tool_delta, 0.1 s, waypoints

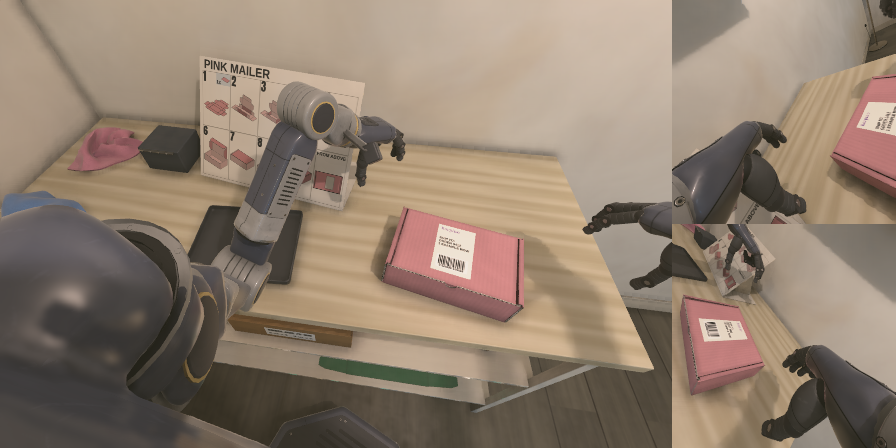R 441 409 262, -6 98 16, -32 -17 93, 83, tips 15 -2 124, 21 96 125, 4 96 125, -13 97 122, -28 97 106. L 89 422 482, 16 98 13, -76 21 -61, 83, tips 15 2 125, 24 -95 125, 7 -95 125, -10 -41 66, -21 -39 60. Base. Head 31 52. Camera 598, 0 79 62, 100 0 0

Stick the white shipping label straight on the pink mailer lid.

done
